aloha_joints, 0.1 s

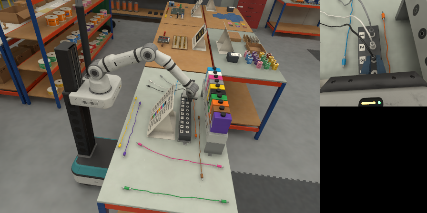R joints 4 58 73 41 60 -120, 722 79 97, -1 57 -82, 100 1 0, 14. Torso joints 604. Base. Camera 599 -1275 1066, -5 78 -62, 99 12 7
[0.074, 1.013, 1.270, 0.720, 1.048, -2.089, 0.12, 0.604, 0.000, 0.000, 0.000]

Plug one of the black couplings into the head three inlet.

[0.074, 1.018, 1.269, 0.722, 1.045, -2.093, 0.00, 0.604, 0.000, 0.000, 0.000]
